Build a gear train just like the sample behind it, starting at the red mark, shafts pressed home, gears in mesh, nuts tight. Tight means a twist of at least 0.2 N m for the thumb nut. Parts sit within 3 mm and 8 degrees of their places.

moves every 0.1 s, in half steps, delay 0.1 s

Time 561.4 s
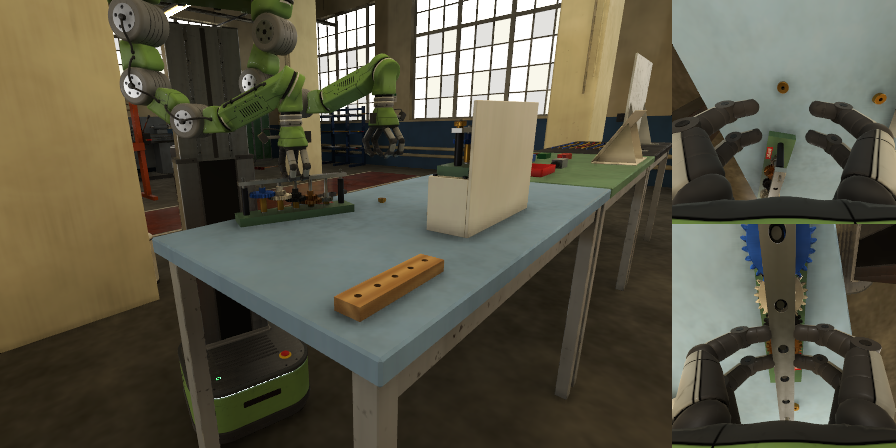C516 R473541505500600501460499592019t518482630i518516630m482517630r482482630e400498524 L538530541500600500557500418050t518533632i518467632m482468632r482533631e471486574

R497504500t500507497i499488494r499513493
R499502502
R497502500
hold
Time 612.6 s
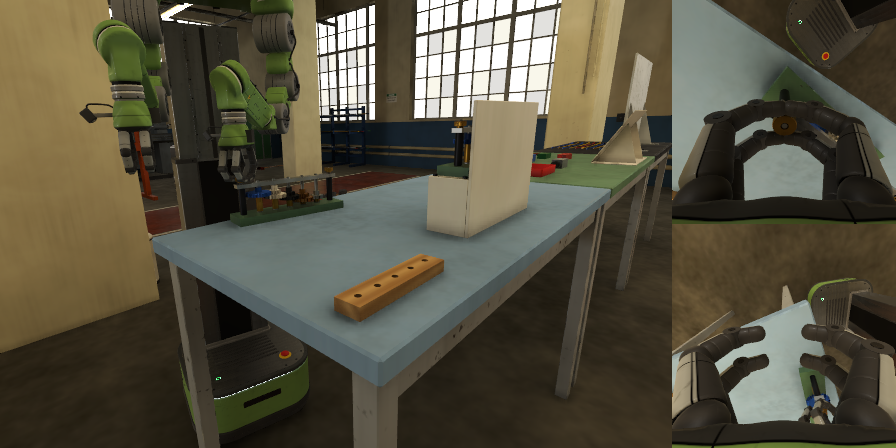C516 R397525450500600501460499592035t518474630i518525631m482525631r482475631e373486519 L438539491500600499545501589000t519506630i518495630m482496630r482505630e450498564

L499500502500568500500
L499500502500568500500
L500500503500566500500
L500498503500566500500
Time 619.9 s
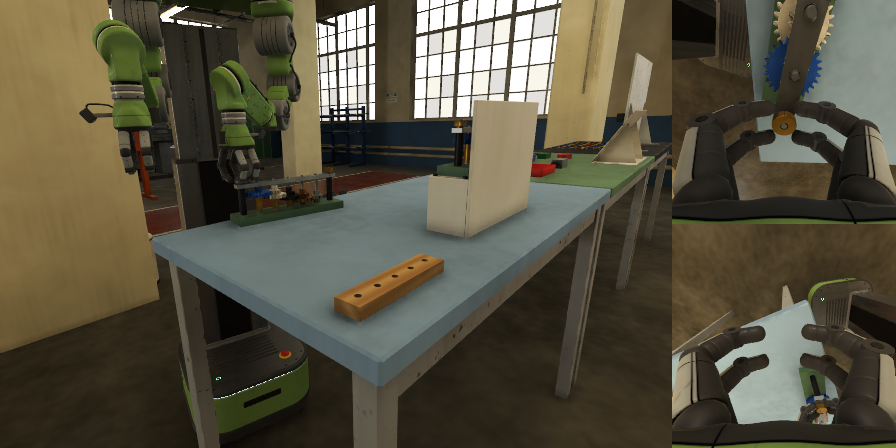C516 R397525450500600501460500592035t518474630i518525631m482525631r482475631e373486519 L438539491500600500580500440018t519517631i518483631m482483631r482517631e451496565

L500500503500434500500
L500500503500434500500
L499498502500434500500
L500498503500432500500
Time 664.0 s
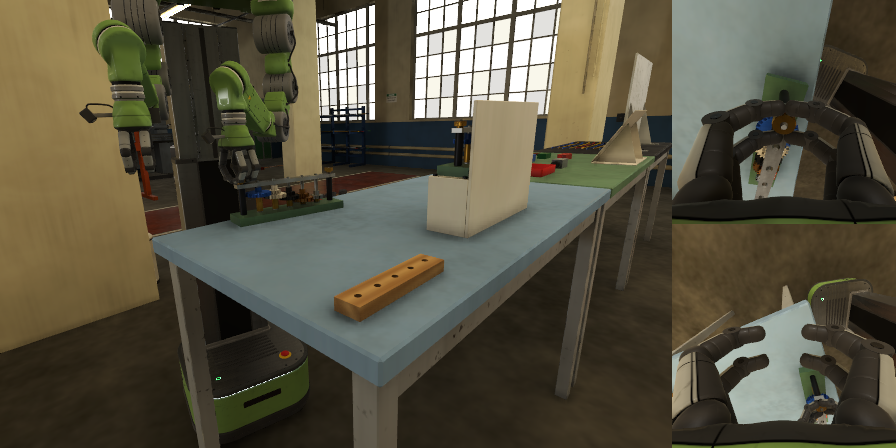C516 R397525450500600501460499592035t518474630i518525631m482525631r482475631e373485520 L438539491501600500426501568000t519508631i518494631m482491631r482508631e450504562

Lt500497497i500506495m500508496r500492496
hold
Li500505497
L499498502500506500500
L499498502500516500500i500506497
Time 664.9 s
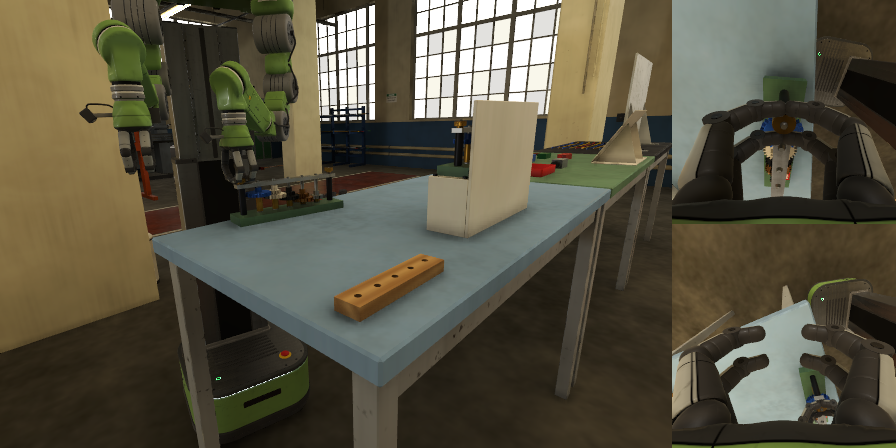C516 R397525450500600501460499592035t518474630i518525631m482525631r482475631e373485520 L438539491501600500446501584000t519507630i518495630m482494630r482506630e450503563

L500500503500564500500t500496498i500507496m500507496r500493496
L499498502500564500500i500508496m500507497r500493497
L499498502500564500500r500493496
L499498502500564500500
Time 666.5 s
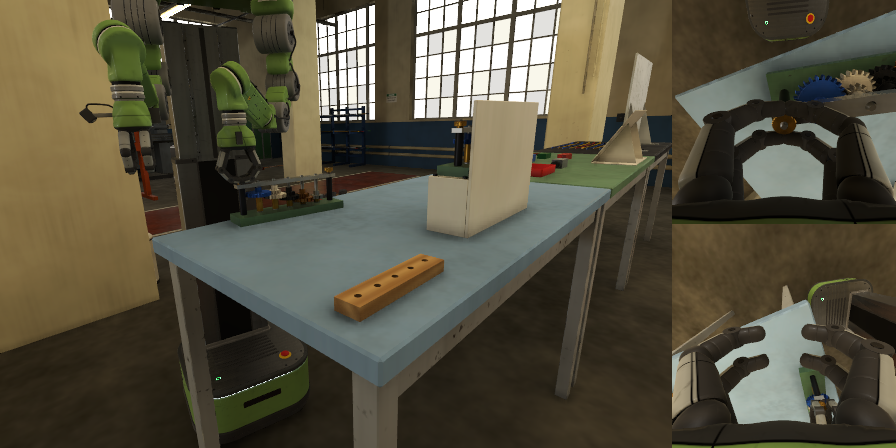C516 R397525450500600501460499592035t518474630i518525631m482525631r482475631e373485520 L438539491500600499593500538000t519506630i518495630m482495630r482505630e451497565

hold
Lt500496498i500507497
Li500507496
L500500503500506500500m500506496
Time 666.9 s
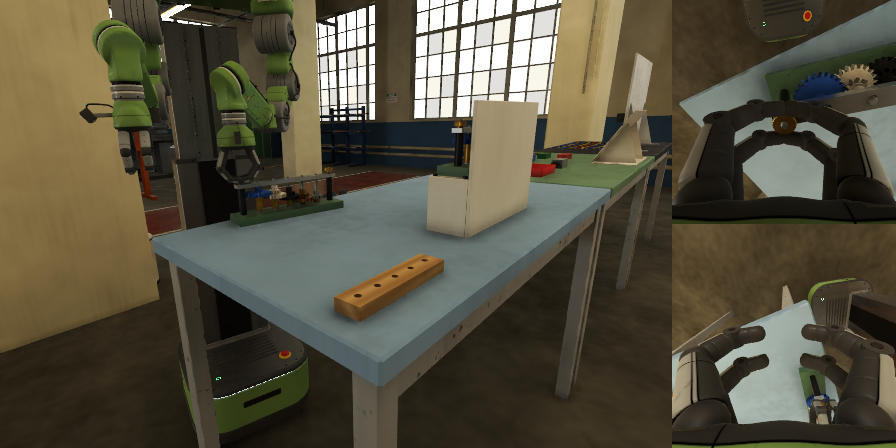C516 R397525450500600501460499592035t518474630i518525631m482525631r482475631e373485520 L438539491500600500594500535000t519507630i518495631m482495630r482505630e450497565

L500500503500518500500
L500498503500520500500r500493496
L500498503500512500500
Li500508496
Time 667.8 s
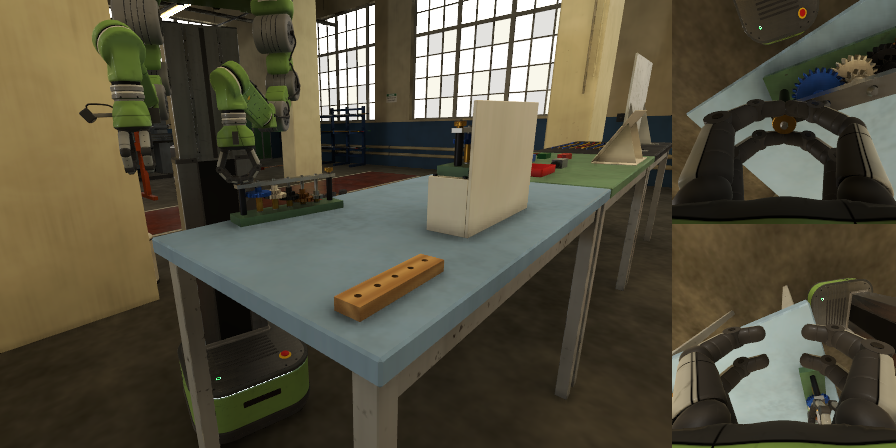C516 R397525450500600501460500592035t518474630i518525631m482525631r482475631e373485520 L438539491500600500598500521000t519506630i518495630m482495630r482505630e450496565

L500498503500542500500t500497498i500506497m500505497r500494497
L500500503500552500500
L499500502500558500500
L499498502500560500500t500496498
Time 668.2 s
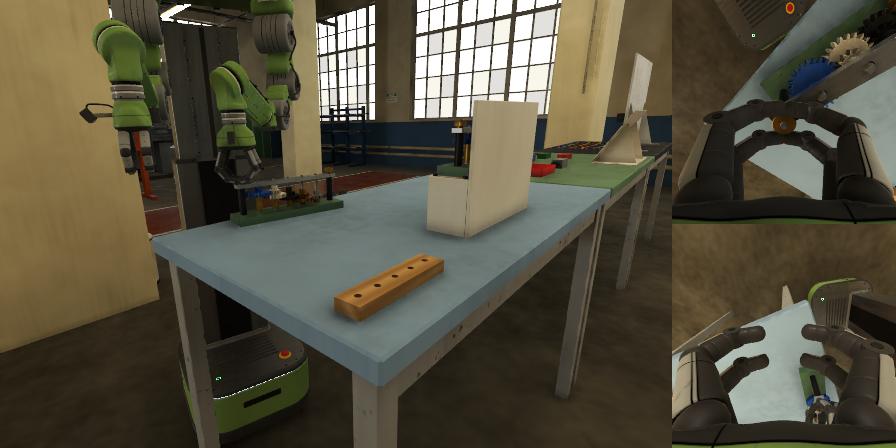C516 R397525450500600501460499592035t518474630i518525631m482525631r482475631e373485520 L438539491500600500599500488000t518507630i518495631m482495630r482505631e451495565

L500498503500562500500
L500500503500562500500i500507496m500506496r500493496
L500500503500562500500t500495497i500508495m500507496
L500500503500562500500i500509495m500508495r500492495
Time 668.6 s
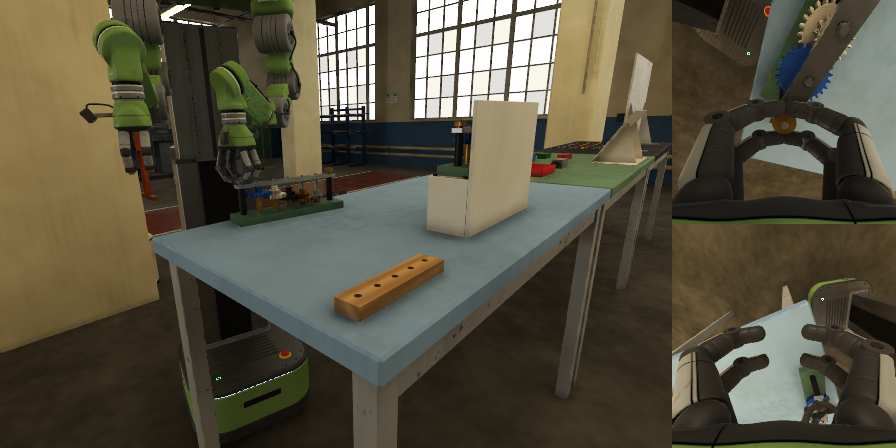C516 R397525450500600501460499592035t518474630i518525631m482525631r482475631e373485520 L438539491500600500580500440000t518506630i518495631m482495630r482505631e451493566

L500500503500562500500m500507496
L500498503500560500500m500508495
L500498503500560500500i500508495m500507495
L499500502498562499500t500496497i500507496m500506496r500494496
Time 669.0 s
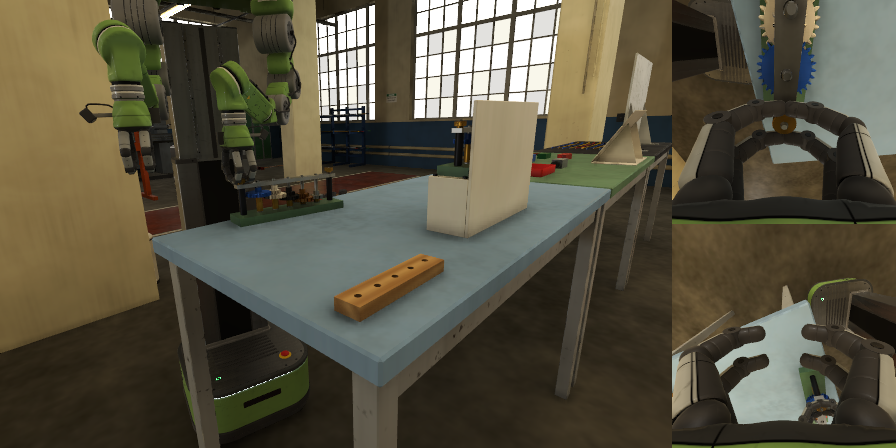C516 R397525450500600501460499592035t518474630i518525631m482525631r482475631e373485520 L438539491500600501545501411000t518506630i518495631m482495630r482505630e451490566

L499500502498562499500
L499498502500560500500t500496498m500505497
L499498502500556500500r500494497
L499498502500546500500
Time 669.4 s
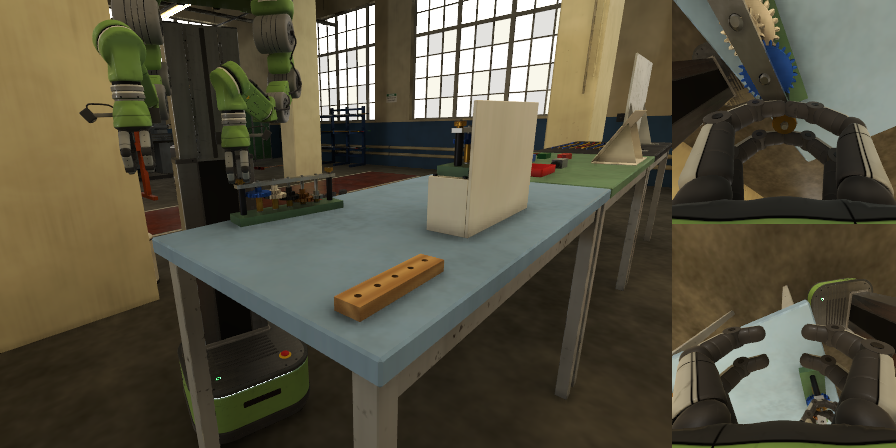C516 R397525450500600501460500592035t518474630i518525631m482525631r482475631e373485520 L438539491500600500502500400000t518506630i518495631m482495630r482505630e451489566

L499500502500536500500
L502498501500524500500e502490501
L500498503m500506496r500493496
L499500502500502500500t500495497i500509495m500507496
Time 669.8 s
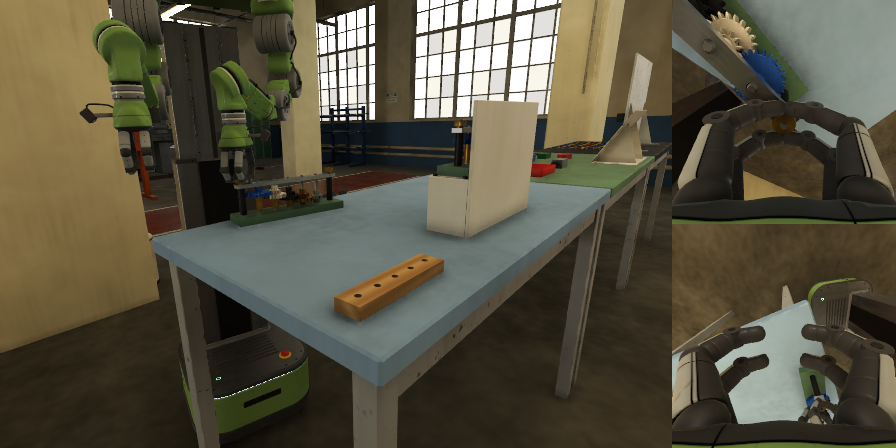C516 R397525450500600501460500592035t518474630i518525631m482525631r482475631e373485520 L438539491500600500484500401000t518506631i518494631m482496630r482505631e451487567

Lt500496497i500508495m500506496
Li500509495m500507496r500492496
L500498503500506500500t500495497i500510494m500508495r500491495
L499498502500518500500
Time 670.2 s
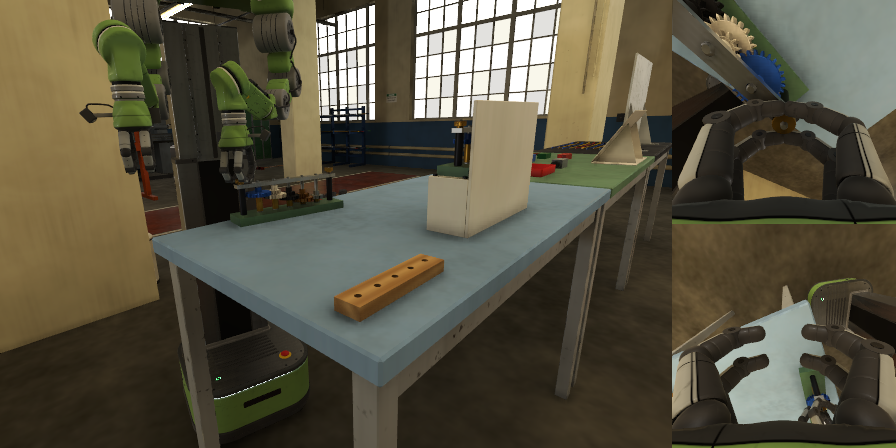C516 R397525450500600501460500592035t518474630i518525631m482525631r482475631e373485520 L438539491500600500482500402000t518506630i518495631m482496630r482505631e451487567

L499500502500530500500t500496498i500509496m500506496r500492496
L500500503500542500500i500508496r500493496
L500498503500552500500
L499500502500556500500m500505497e500502500
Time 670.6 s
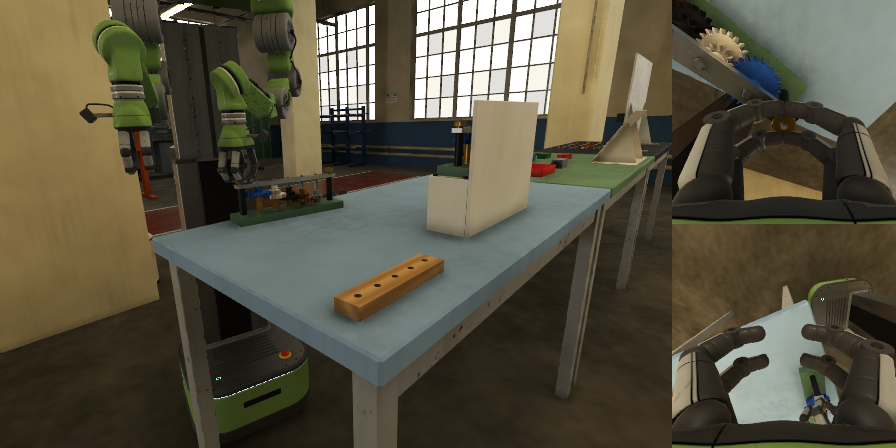C516 R397525450500600501460500592035t518474630i518525631m482525631r482475631e373485520 L438539491500600501459501409000t518506631i518495631m482496630r482505631e451486567

L499500502499558502500
L500498503500560500500
L500498503498560499500t500496497m500507496e500500500
L500500503498558499500m500506497
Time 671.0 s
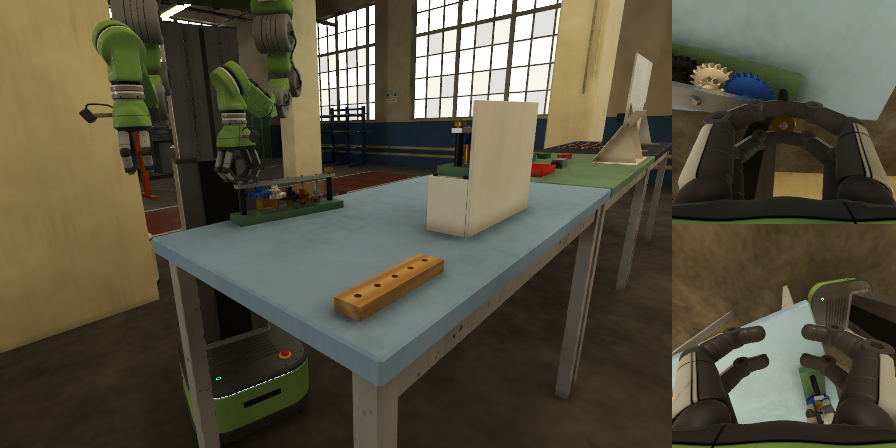C516 R397525450500600501460499592035t518474630i518525631m482525631r482475631e373485519 L438539491500600500424501435000t518506631i518495631m482496630r482505631e451486567

L499500502500558500500
Re500498500 L499498502500560500500e500500497
L499498502500560500500
L500500503500558500500
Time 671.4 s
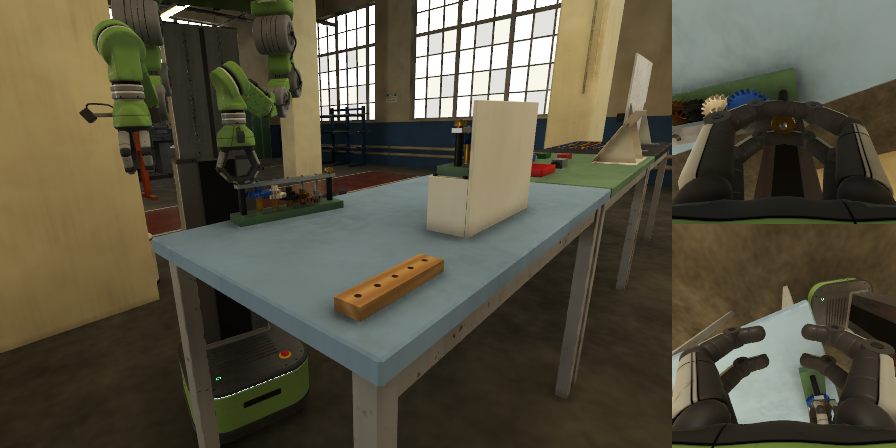C516 R397525450500600501460499592035t518474630i518525631m482525631r482475631e373485520 L438539491501600500402500479000t518506631i518495631m482496631r482505631e451486567

L502500501500560500500m500506496
L502498501500560500500i500508495r500492495
L500498503500556500500t500495497i500509495m500507495
L499498502500554500500
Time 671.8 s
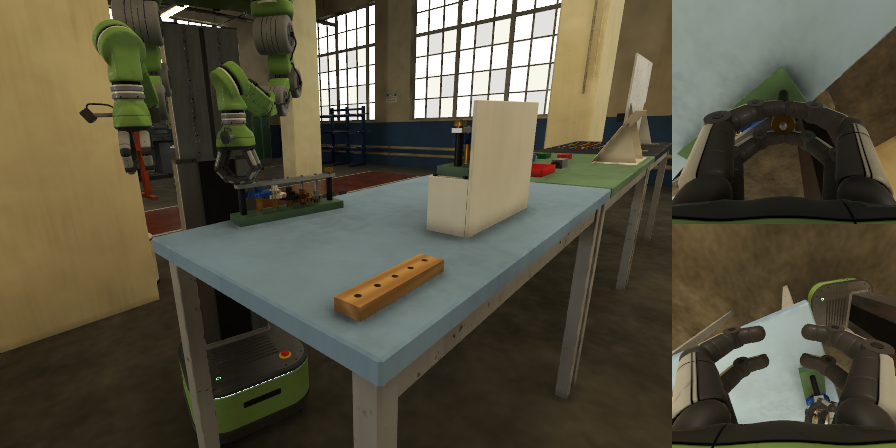C516 R397525450500600501460499592035t518474630i518525631m482525631r482475631e373485519 L438539491501600500402501522000t518506631i518495631m482496631r482505631e451484567

L499498502500546500500t500496497i500508495m500506496r500493496
L500498503500536500500i500507496
L502498501500524500500i500508495r500492496
Lm500507496
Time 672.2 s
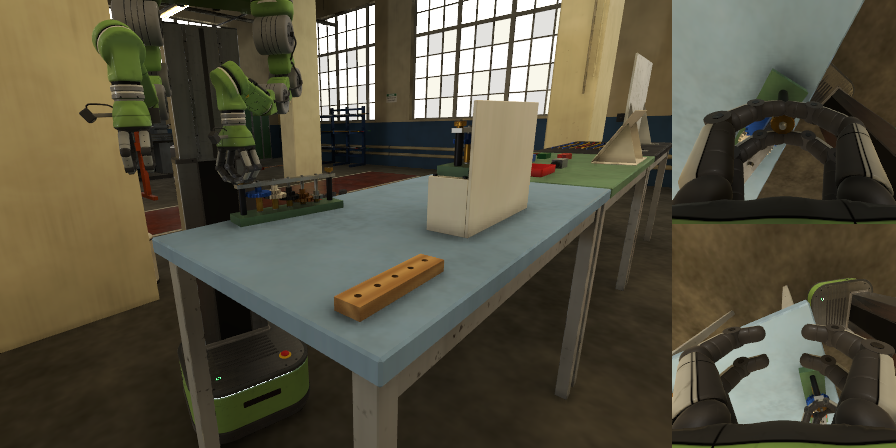C516 R397525450500600501460500592035t518474630i518525631m482525631r482475631e373485519 L438539491501600500412501548000t518506631i518495631m482496631r482505631e451482567

Lr500492495
Lt500495497i500509495m500508495r500491495
Li500509494
Lt500496497i500507495m500506495r500492495
Lt500502498i500500497m500498497r500500497
Lt500509500i500491499m500490499r500509499
Lt500511502i500488500m500487500r500512500
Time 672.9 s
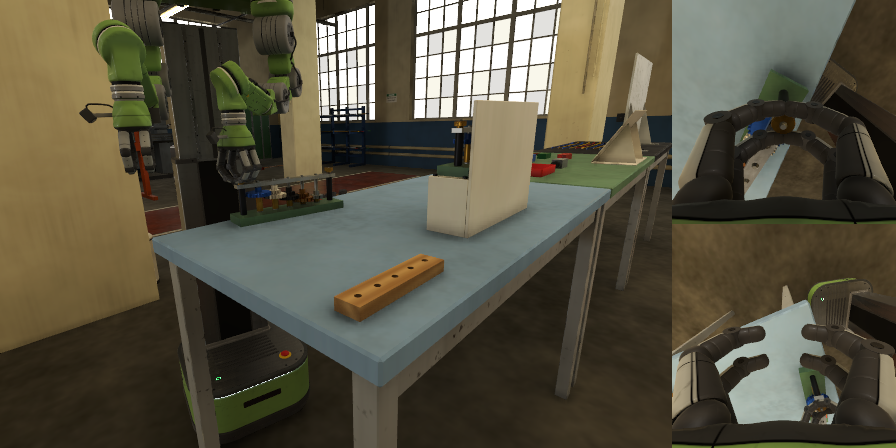C516 R397525450500600501460500592035t518474630i518525631m482525631r482475631e373485519 L438539491501600500413501549000t518507630i518495630m482495629r482505630e451482567

Lt500510501i500486501m500488502r500511501
Lt500505500i500492501r500508501
Lt500501499i500497500r500503500
Lm500499500r500501500
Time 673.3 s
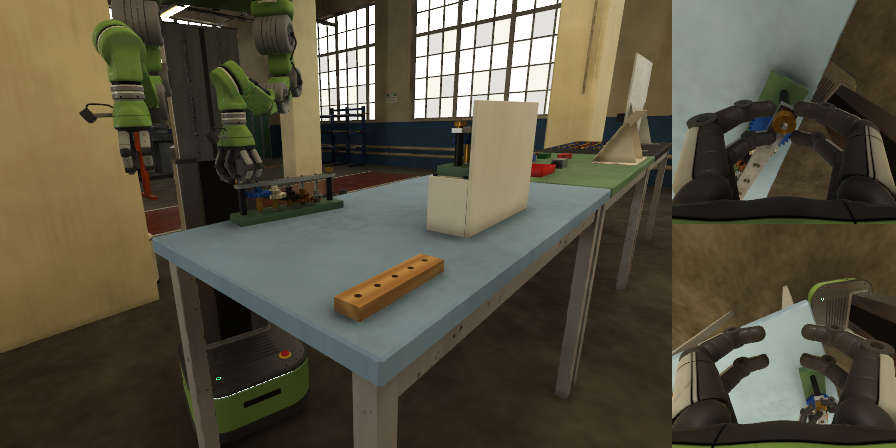C516 R397525450500600501460499592035t518474630i518525631m482525631r482475631e373485520 L438539491501600500413501549019t518518631i518482630m482483631r482517630e451482567

L500500503500494500500i500501500
L500502503500484500500m500501500
L500502503499470502500
L499500502499458502500
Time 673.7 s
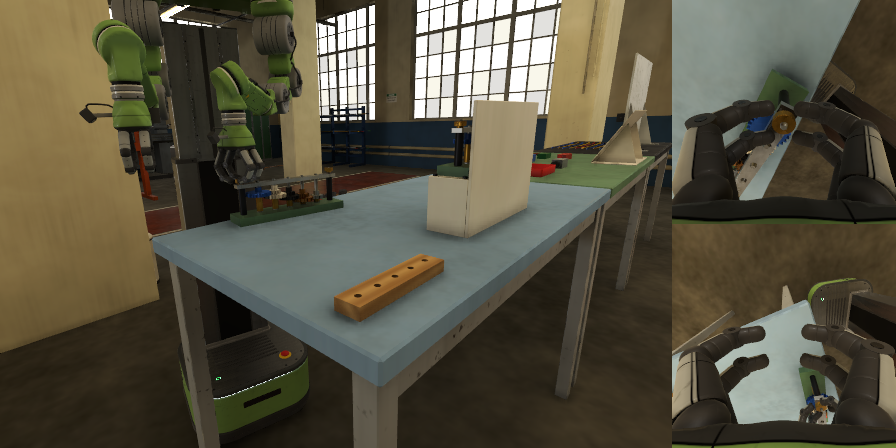C516 R397525450500600501460500592035t518474630i518525631m482525631r482475631e373485519 L438539491500600500409500541018t518517630i518483630m482483631r482518630e451483567

L499498502500446500500
L500498503500438500500
L500500503500432500500
L500500503500430500500
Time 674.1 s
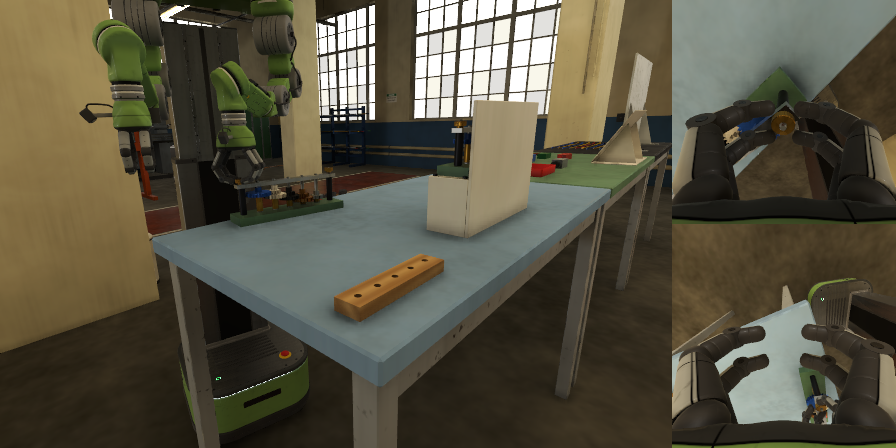C516 R397525450500600501460500592035t518474630i518525631m482525631r482475631e373485519 L438539491500600500400500501018t518517630i518483630m482483631r482518630e451485567

L499498502500432500500
L500500503500432500500
L500500503500430500500
L500498503500430500500
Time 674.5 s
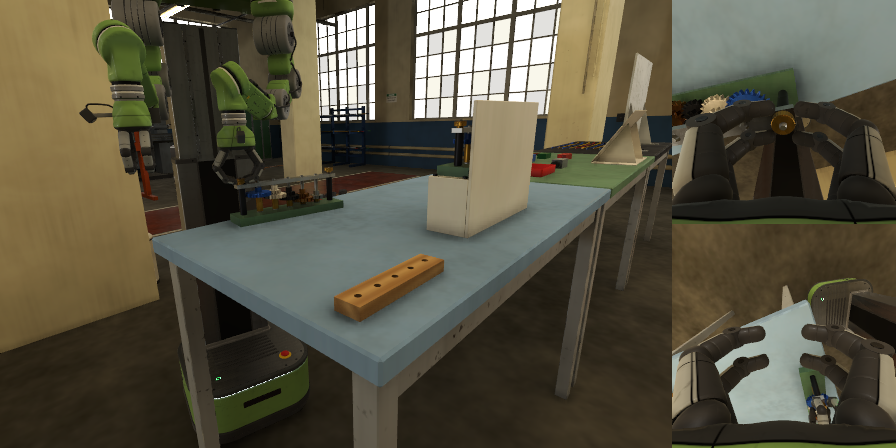C516 R397525450500600501460500592035t518474630i518525631m482525631r482475631e373485520 L438539491500600500416500445018t518517630i518483630m482483631r482518630e451488567

L500498503500432500500
L500500503500432500500
L499500502500430500500
L499500502500430500500
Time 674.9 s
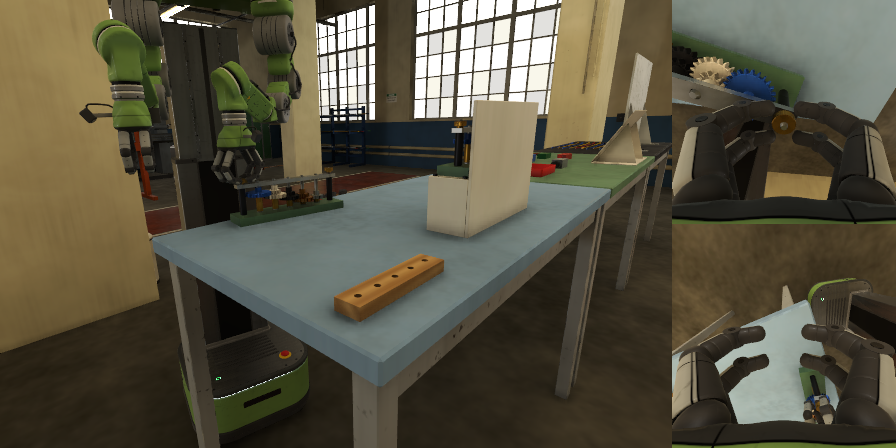C516 R397525450500600501460500592035t518474630i518525631m482525631r482475631e373485520 L438539491500600500455500411018t518517630i518483630m482483631r482518630e451491566

L500498503500432500500
L500498503500432500500
L500498503500430500500
L499500502500432500500
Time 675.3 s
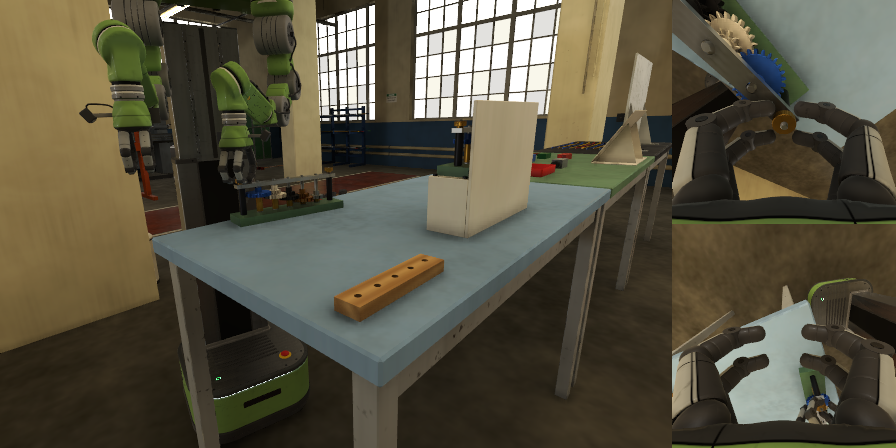C516 R397525450500600501460500592035t518474630i518525631m482525631r482475631e373485520 L438539491500600500499500400018t518517630i518483630m482483631r482518630e451493566

L500500503500432500500
L502498501500432500500
L499498502500430500500
L500500503500430500500
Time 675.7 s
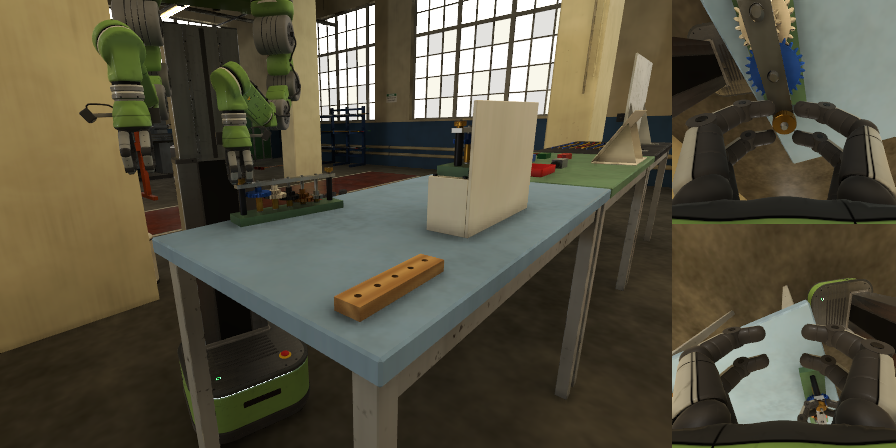C516 R397525450500600501460500592035t518474630i518525631m482525631r482475631e373485520 L438539491500600500554500416018t518517630i518483630m482483631r482518630e451496565

L500500503500430500500
L500500503500432500500
L499498502500432500500
L499498502500430500500
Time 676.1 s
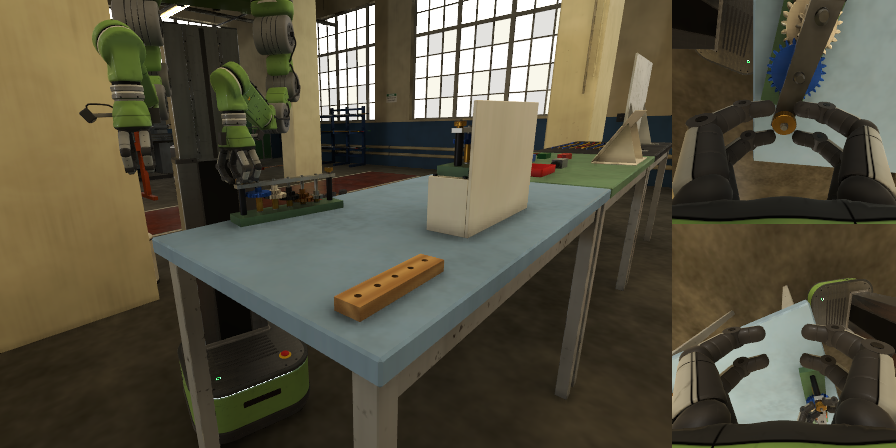C516 R397525450500600501460500592035t518474630i518525631m482525631r482475631e373485520 L438539491500600500585500448018t518517630i518483630m482483631r482518630e450498564

L500500503500430500500
L502500501500432500500e500502497
L500500503500432500500
L500498503500432500500e500498500
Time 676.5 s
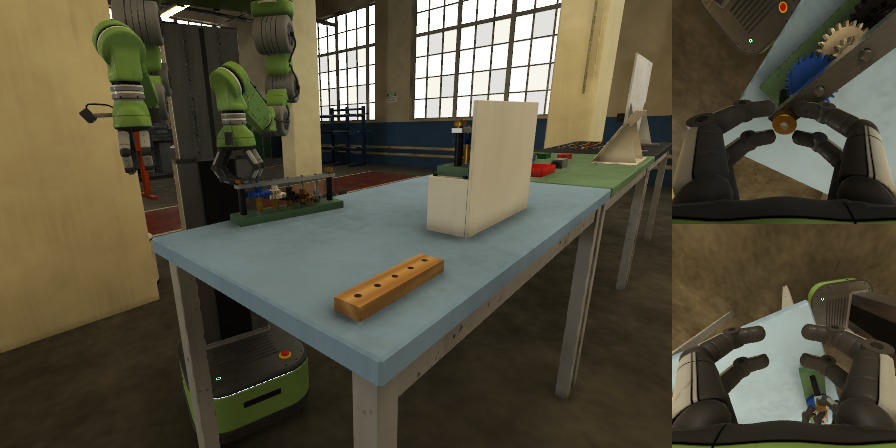C516 R397525450500600501460500592035t518474630i518525631m482525631r482475631e373485520 L438539491500600500600500504018t518517630i518483630m482483631r482518630e450500564

L500498503499430502500
L500500503499430502500e500500500
L500500500500430500500
Re500502500 L500500503500432500500e500496497
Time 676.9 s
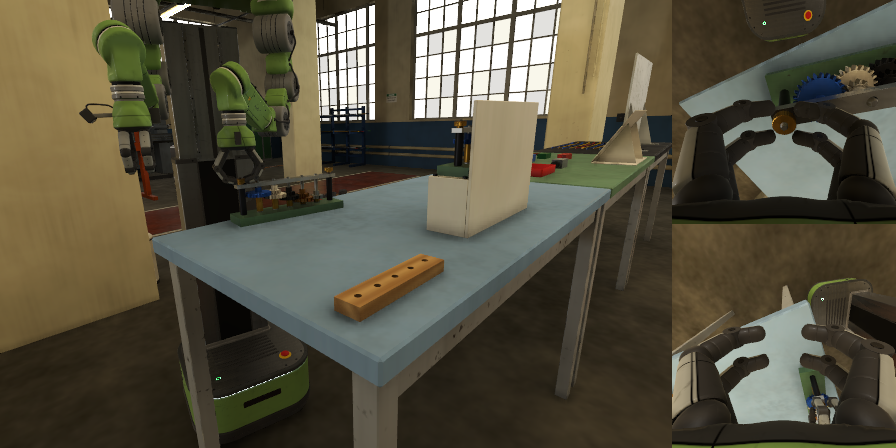C516 R397525450500600501460499592035t518474630i518525631m482525631r482475631e373485520 L438539491500600500588500548018t518517630i518483630m482483631r482518630e450500564

L500498503500432500500
L500498503500432500500
L500498503500430500500
L499498502499430502500
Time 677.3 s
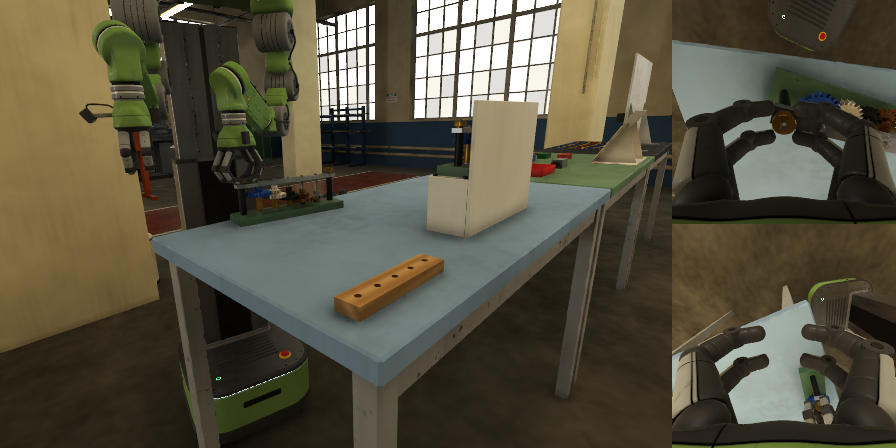C516 R397525450500600501460500592035t518474630i518525631m482525631r482475631e373485520 L438539491500600500547500588018t518517630i518483630m482483631r482518630e450501563

L499500502499430502500
L502500501500432500500
L500498503500432500500
L500498503500432500500
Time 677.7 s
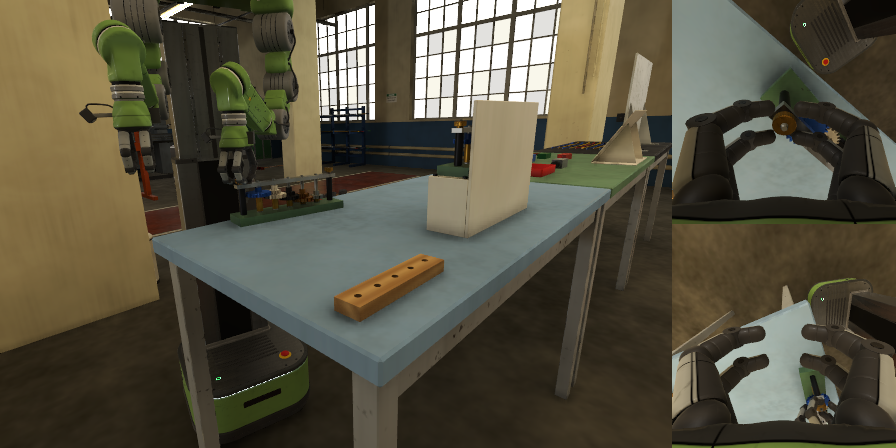C516 R397525450500600501460500592035t518474630i518525631m482525631r482475631e373485520 L438539491500600500504500600018t518517630i518483630m482483631r482518630e450503563

L500500503500432500500
L500500503500430500500
L500498503500434500500
L500498503500442500500
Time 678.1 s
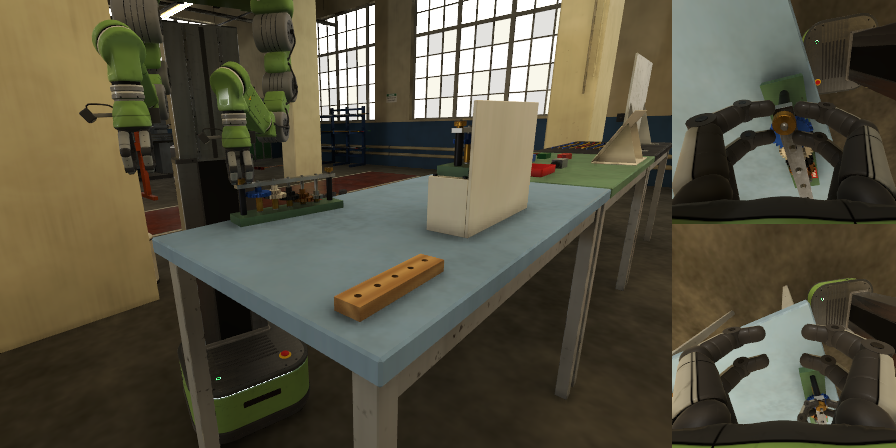C516 R397525450500600501460499592035t518474630i518525631m482525631r482475631e373485520 L438539491500600500449500586018t518517630i518483630m482483631r482518630e450505562

L500500503500454500500
L499500502500464500500
L499498502500476500500
hold
